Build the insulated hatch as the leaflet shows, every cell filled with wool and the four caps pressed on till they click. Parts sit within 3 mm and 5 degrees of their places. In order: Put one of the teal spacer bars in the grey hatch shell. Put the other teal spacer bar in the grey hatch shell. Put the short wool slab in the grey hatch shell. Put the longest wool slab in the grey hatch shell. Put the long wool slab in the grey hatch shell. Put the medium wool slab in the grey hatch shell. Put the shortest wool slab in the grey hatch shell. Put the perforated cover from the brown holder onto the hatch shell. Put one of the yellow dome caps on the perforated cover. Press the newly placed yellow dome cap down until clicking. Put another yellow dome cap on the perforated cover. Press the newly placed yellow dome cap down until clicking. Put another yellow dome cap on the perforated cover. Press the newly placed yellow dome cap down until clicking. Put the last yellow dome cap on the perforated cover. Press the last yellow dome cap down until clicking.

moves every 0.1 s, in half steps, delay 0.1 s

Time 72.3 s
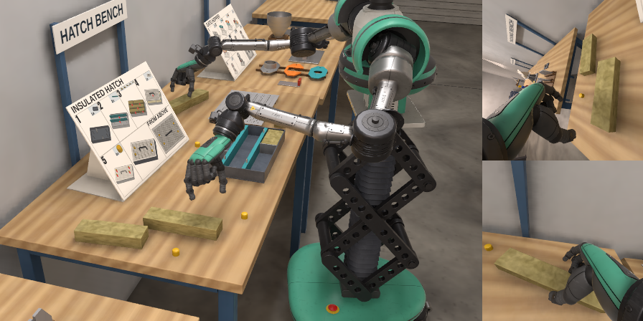C529 R442695734479594472420500559049t515503624i515590625m506543574r490540566l478539559e557646743 L480676525513593465586507551045t515494625i515412626m506456574r490460566l479461560e575635522

R496538495
R498532495
R499518497
hold
R500500500
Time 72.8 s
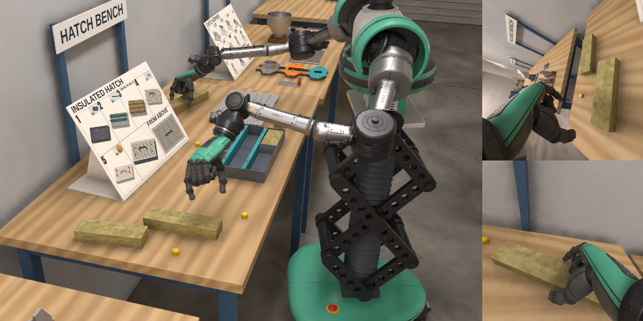C529 R442701734479594472420500559049t515503624i515590625m506543574r490540566l478539559e556648741 L480676525513593465586507551045t515494625i515412626m506456574r490460566l479461560e575635522

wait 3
Rt500506500i500495500
Rt500512500i500489500
Rt500512500i500488500
Rt500501500i500497500
Rt500505500i501495500m500500499r500500499
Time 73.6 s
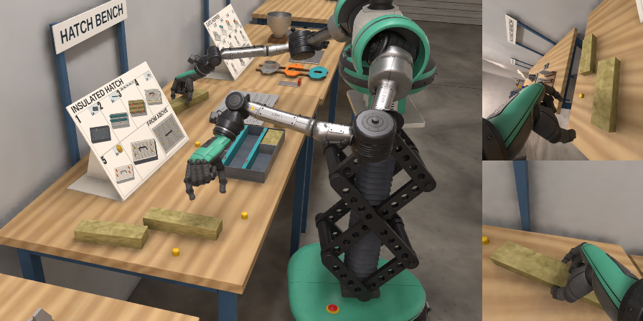C529 R442701734479594472420500559035t515512624i515580626m506543574r490540566l478539559e556648741 L480676525513593465586507551045t515494625i515412626m506456574r490460566l479461560e575635522

Rt501514499i502487499m500500497r500500497l501500498
Rt501521497i502479497
Rm500500497r500500497l501500497
R500490500t501523496i502477495m500500497r500500497
R500476500m500500497r500500497l501500498
R500454500t502523496m500500497r500500497l500500498
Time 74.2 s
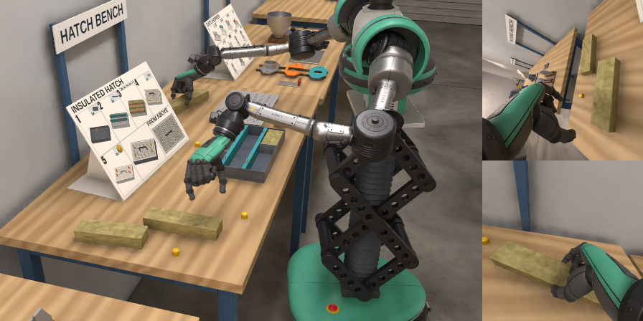C529 R442700734479594472420500560032t515514625i515578625m506544569r490540561l479539556e557647741 L480676525513593465586507551045t515494625i515412626m506456574r490460566l479461560e575635522

R500434500m500500497r500500497l500500498
R500424500
R502430501m500500497r500501498l500501498
R502452501
R500476500
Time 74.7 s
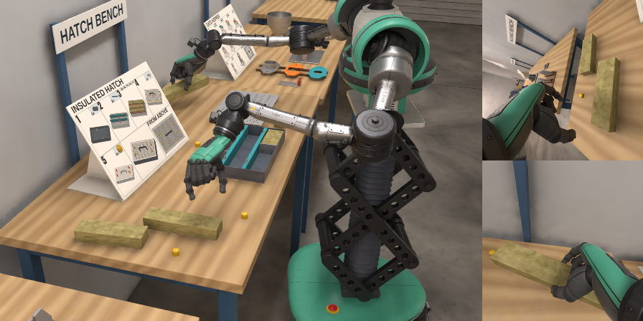C529 R442684734479594472420500560032t515514625i515578625m506544564r491541558l479540552e557643745 L480676525513593465586507551045t515494625i515412626m506456574r490460566l479461560e575635522

Rm500501498r499501499l500501499
hold
R500498500
Rr500501499l500501499
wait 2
R528498490
